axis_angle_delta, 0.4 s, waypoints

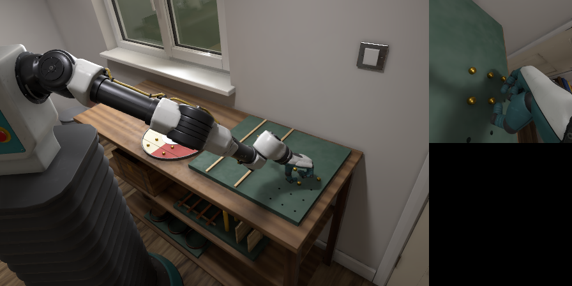R 87 -809 44, -18 -12 -98, 34 -94 5, 10, tips 18 29 107, 17 65 108, 7 43 74, -10 40 66, -22 39 60. Base. Camera -663 -584 814, 79 7 -60, 0 -99 -11

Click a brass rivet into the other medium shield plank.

position: 0.0 -0.3 -1.7; rotation: -0.87 0.30 -0.40 0.1; thumb: 0.0 0.0 0.0; index: 0.0 0.0 0.0; middle: 0.0 0.0 0.0; ring: 0.0 0.0 0.0; little: 0.0 0.0 0.0
base: 0.0 0.0 0.0
